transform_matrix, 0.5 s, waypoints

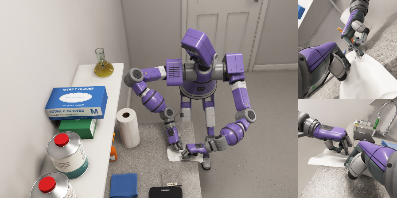R 522 -162 12, 23 40 -89, 97 -12 19, 0, tips 21 44 80, 17 49 125, 6 44 74, -10 41 67. L 584 -150 12, 19 -55 -81, 3 83 -56, 0, tips 21 -44 80, 17 -48 125, 6 -43 75, -10 -40 66. Camera 1507 -228 1342, -73 -7 -68, -3 100 -7
right matrix: 0.032 0.974 0.226 0.522 0.906 -0.124 0.404 -0.162 0.421 0.192 -0.887 0.012; gripper: 0.000; thumb: 0.021 0.044 0.080; index: 0.017 0.049 0.125; middle: 0.006 0.044 0.074; ring: -0.010 0.041 0.067
left matrix: -0.981 0.030 0.193 0.584 -0.084 0.828 -0.555 -0.150 -0.177 -0.560 -0.809 0.012; gripper: 0.000; thumb: 0.021 -0.044 0.080; index: 0.017 -0.048 0.125; middle: 0.006 -0.043 0.075; ring: -0.010 -0.040 0.066

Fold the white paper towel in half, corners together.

right matrix: 0.033 0.974 0.225 0.508 0.907 -0.124 0.403 -0.162 0.421 0.190 -0.887 0.012; index: 0.017 0.047 0.124; middle: 0.006 0.043 0.074; ring: -0.010 0.040 0.067
left matrix: -0.981 0.030 0.193 0.593 -0.084 0.828 -0.554 -0.150 -0.177 -0.559 -0.810 0.012; gripper: 0.001; index: 0.017 -0.048 0.124
